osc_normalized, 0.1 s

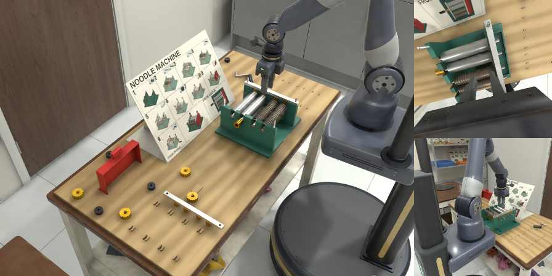R 401 80 932, 0 0 -100, -10 -99 0, 31. Base. Camera 16 1198 1791, 35 -63 -69, -87 -49 1

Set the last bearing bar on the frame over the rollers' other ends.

[0.005, 0.149, -0.017, 0.000, 0.000, 0.000, 0.35, 0.000, 0.000, 0.000]
